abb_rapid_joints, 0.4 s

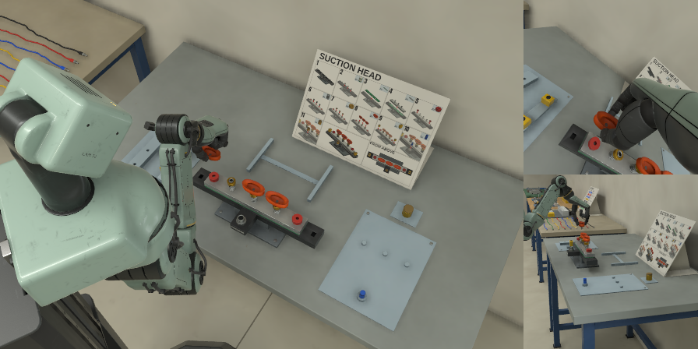R joints -64 13 125 -20 -104 22, 347 426 194, 0 1 -100, 86 51 1, 13, tips 19 35 148, 21 79 150, 8 54 76, -13 51 68. Torso joints 730. Base. Camera 104 -464 1326, 24 54 -81, 89 -45 -4
MoveAbsJ [-63.7,12.8,124.9,-19.8,-104.2,22.3], vmax, fine, tool0;
g_MoveTo 12.7;
Set_thumb [19.3,34.5,148.3];
Set_index [20.8,78.6,149.8];
Set_middle [8.0,54.1,75.6];
Set_ring [-13.4,51.4,67.8];
Set_torso [730.0];
Set_base [0.0,0.0,0.0];

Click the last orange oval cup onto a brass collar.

MoveAbsJ [-55.9,7.7,132.3,-15.6,-105.3,16.2], vmax, fine, tool0;
g_MoveTo 0.0;
Set_thumb [21.6,58.7,140.3];
Set_index [24.4,55.1,141.8];
Set_middle [8.0,53.3,76.1];
Set_ring [-13.4,50.5,68.3];
